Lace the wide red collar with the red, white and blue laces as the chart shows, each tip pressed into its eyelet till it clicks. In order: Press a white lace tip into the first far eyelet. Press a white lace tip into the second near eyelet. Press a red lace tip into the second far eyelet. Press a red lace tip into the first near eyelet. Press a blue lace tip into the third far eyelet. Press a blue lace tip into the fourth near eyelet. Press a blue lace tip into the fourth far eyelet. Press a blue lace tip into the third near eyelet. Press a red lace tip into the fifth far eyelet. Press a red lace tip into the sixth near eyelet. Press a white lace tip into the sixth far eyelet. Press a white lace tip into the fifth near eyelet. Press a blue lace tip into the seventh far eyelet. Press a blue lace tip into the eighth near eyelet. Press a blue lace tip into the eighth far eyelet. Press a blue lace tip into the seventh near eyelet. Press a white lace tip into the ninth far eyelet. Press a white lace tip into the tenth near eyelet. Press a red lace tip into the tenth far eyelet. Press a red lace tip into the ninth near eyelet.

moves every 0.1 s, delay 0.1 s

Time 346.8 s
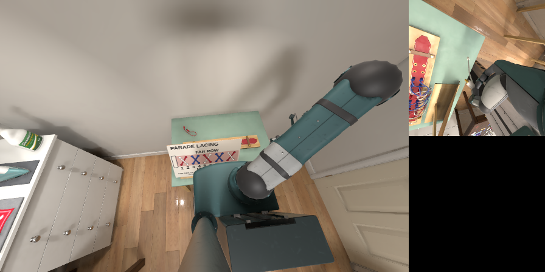C563 R593681324414551499542570442000t518535606i520549607m506545563e587554309 E494563

R476541523481503503500t500506497i501495497
R464534535480496501500t500505498
R460526539480493500500t500506497
R461524539480492498500t500507497i501494497
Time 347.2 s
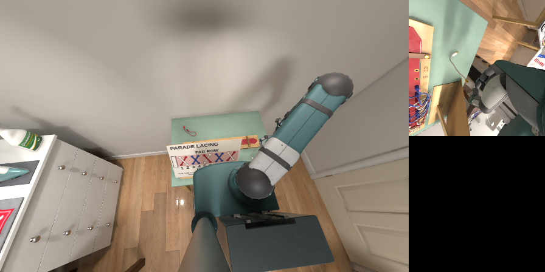C563 R582696333412546487538551423000t518535607i520549607m506545563e590574324 E494563

R463527538480492496500i501493496
R463529538480492494500t500508496
R464531536480492493500t501509496
R467538526481494492500
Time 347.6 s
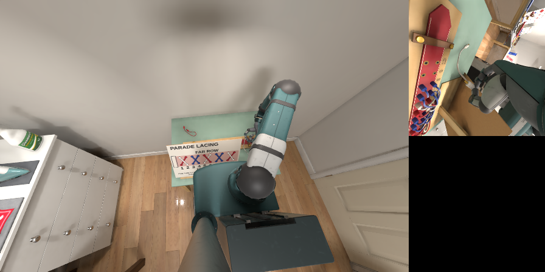C563 R566707349419545463551523417000t518535607i521549607m506545563e575596343 E494563

R472544513483496491500
R483539503489498494500i500492495
R494529499
R501516499500500500500
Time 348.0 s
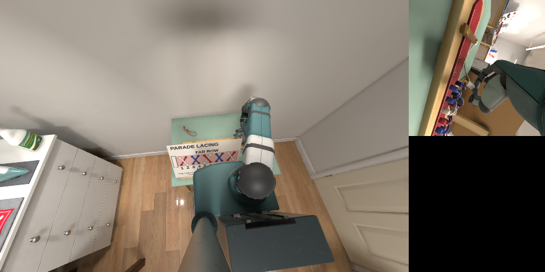C563 R555723353426543448557499418000t518535607i520549607m506545563e562626349 E494563

hold
Rt501506497i501494496
Rt500505498i500496498
Rm500500501
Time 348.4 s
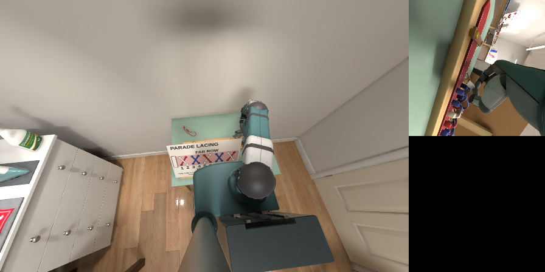C563 R555726354426543448557500418000t518535607i519549607m506545563e561631348 E494563

Rm500500502
Ri501496497
R501500500
hold
Rm500500501
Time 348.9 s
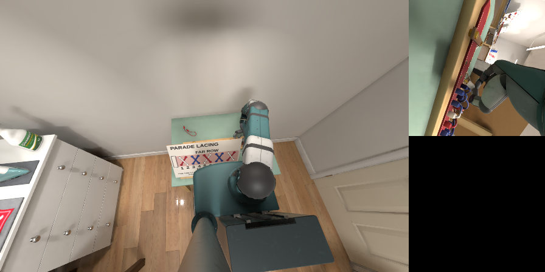C563 R556726354426543449557500418000t518535607i519549608m506545564e561631348 E494563

hold
hold
R501502502500500500500
R502504503
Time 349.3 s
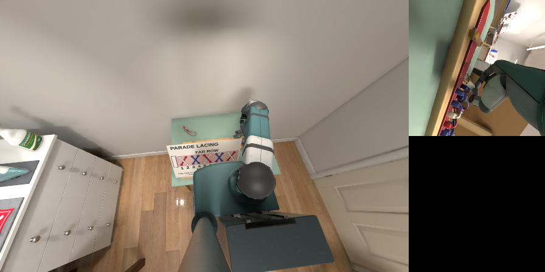C563 R556726354426543449557500418000t518535607i520549608m506545565e562631348 E494563

R502504502
R501504500
R500504500
R500503500
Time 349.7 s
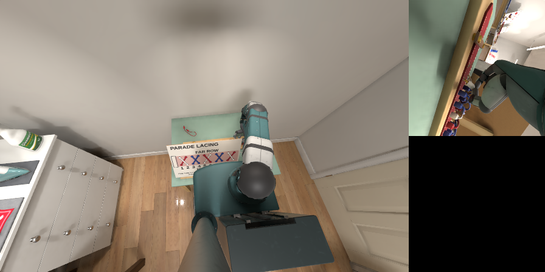C563 R556728354426543449557500418000t518535607i520549608m506545565e562634347 E494563

R500502500
R500502500
hold
R501501500i501495497
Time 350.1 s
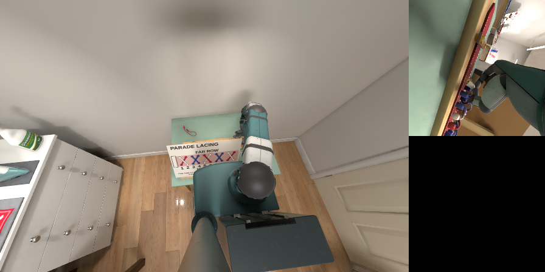C563 R556729354426543449557500418000t518535607i520549608m506545565e561635347 E494563

R503501501500501500500t500506497i501494496m500500499
R505501503t501507496i501493495m500500498
R505501504500501500500t501508496
R505502504500501500500i501492495
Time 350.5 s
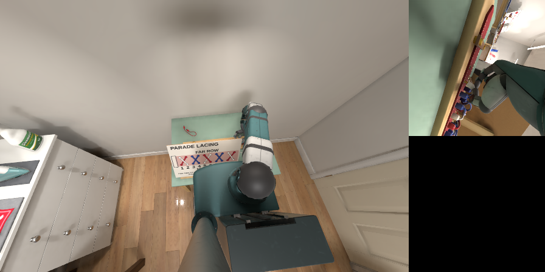C563 R557728355425543450556500417000t518535607i521549608m506545564e562636347 E494563

R506503504500501500500t501509495
R506502504500501500500
hold
R501502500
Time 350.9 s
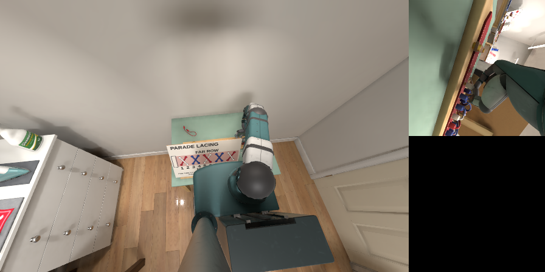C563 R559729357424543451555500416000t518536607i519549608m506545563e563638346 E494563

R500503500
R499504500
R500505499
R500505499
